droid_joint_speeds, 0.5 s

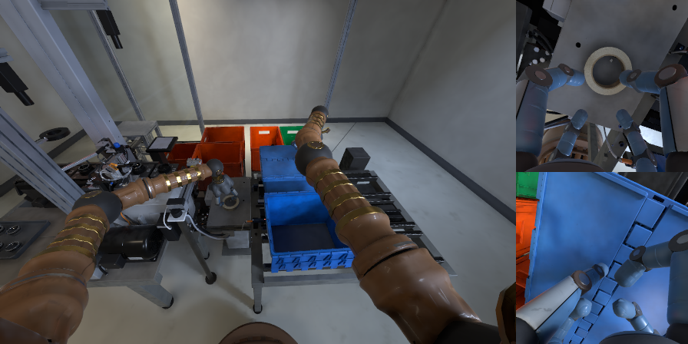R joints -13 84 88 39 101 75 -5, 980 -327 293, 22 0 -98, -91 37 -20, 15, tips 0 0 179, 34 0 132, 0 34 132, -34 0 132. L joints 36 71 -99 82 -118 69 33, 808 164 127, 24 -3 -97, 91 -33 23, 76, tips 0 48 179, 47 0 179, 0 -47 179, -47 0 179. Torso joints 330. Camera 124 -2 921, 74 -3 -67, -4 -100 0

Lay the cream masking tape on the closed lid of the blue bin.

[-0.08, 0.09, -0.02, 0.20, -0.02, 0.07, 0.00, 0.92, 0.000, 0.000, 0.000, 0.000, 0.000, 0.000, 0.000, 0.000, 0.000, 0.000, 0.000, 0.000, -0.05, -0.07, -0.05, -0.14, 0.05, 0.00, -0.06, 0.61, 0.000, 0.000, 0.000, 0.000, 0.000, 0.000, 0.000, 0.000, 0.000, 0.000, 0.000, 0.000, 0.000]
